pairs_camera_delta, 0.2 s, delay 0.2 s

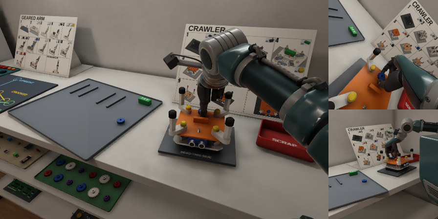R 112 2 561, 1 85 52, 12 -52 85, 10, tips 16 29 124, 15 64 125, 7 44 66, -10 41 58, -21 40 53. Camera 377, -1 -85 -53

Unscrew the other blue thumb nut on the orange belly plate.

position x=+0 y=+0 z=+1 rotation rx=-0.4 ry=-39.0 rz=-23.8 grip=-10 thumb thumb_x=+0 thumb_y=+15 thumb_z=-5 index index_x=+2 index_y=-14 index_z=-4 middle middle_x=+0 middle_y=+1 middle_z=-3 ring ring_x=+0 ring_y=+0 ring_z=-1 little little_x=+0 little_y=+1 little_z=-2
